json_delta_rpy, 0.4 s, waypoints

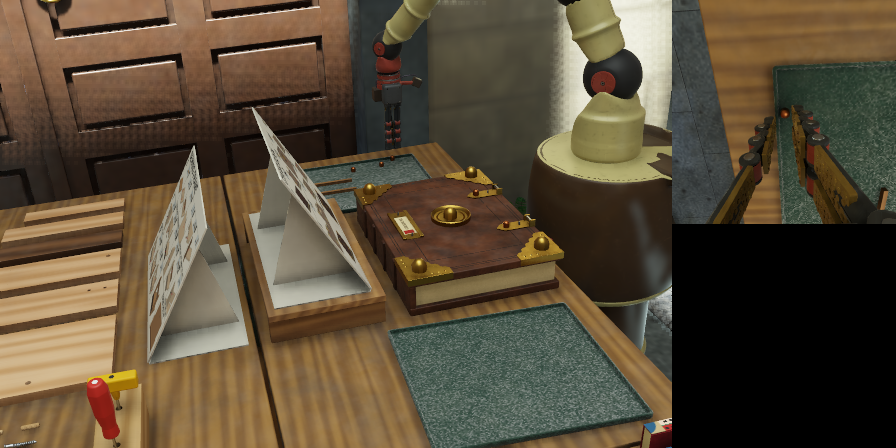R 322 -543 925, 0 0 -100, 23 97 0, 19. Base. Camera 1263 1250 1720, -34 -82 -46, -91 42 -7

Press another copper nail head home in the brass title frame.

{"arm": {"position": {"x": -0.8, "y": 1.0, "z": -15.7}}, "base": {"forward": -0.1, "left": 0.0, "turn_left": 0.0}}
